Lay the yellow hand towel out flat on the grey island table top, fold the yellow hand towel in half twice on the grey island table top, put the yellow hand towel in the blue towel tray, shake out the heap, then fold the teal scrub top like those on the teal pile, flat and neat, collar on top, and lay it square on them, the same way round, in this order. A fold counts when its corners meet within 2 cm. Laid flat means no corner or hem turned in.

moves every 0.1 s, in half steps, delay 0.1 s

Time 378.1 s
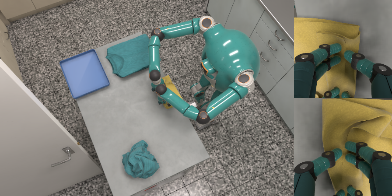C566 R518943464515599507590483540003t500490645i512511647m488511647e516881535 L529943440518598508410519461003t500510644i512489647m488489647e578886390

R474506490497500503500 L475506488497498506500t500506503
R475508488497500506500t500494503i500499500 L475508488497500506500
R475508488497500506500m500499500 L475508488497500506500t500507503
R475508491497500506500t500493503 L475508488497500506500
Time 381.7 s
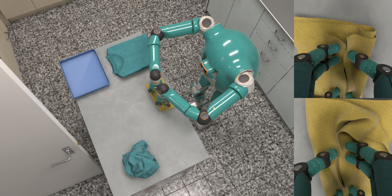C566 R513943462504600502592495540015t500481644i512513646m488513646e516880536 L524943438504600502408505460015t500518645i512486645m488486646e579884388

R513504506500500503500t500488501i500517501m500517501 L513504504t500512501i500485501m500485501
R513504506t500482501i500521500m500521500 L513504504t500518500i500479501m500480500
R509504505t500481500i500522499m500521499 L507504504t500520500i500477501m500479500
Rt500484500i500516499m500517499 Lt500517499i500480500m500483499
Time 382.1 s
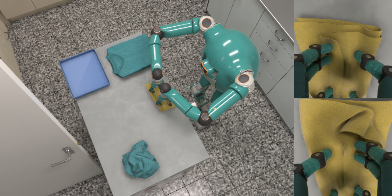C566 R515943463503600502592497540044t500470645i512531647m488530646e516880537 L526943439503600502408503460043t500531645i512472646m488470646e580885387

Rt500489500i500502500m500504500 Li500485500m500494500
Rt500497500i500498500 L500504500t500504500i500495500m500501500
R500504500t500511499i500491500m500490500 Lt500489500i500510500m500509500
Rt500521497i500486499m500485499 Lt500480498i500519499m500514499
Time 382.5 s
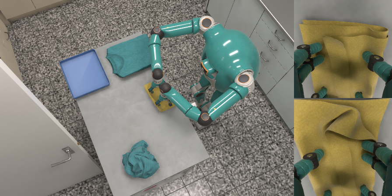C566 R515943463503600501592497540061t500460645i512538646m488539646e516880537 L526943439503600502408503460064t500541645i512458646m488461646e580885387

Rt500523496i500485498m500484498 Lt500476495i500521497m500516497
Rt500518496i500487498m500487498 Lt500482496i500517497m500514498
Rt500508499i500492499m500492499 Lt500491499i500510499
Rt500502501i500496500m500496500 Lt500499502i500504501m500504501
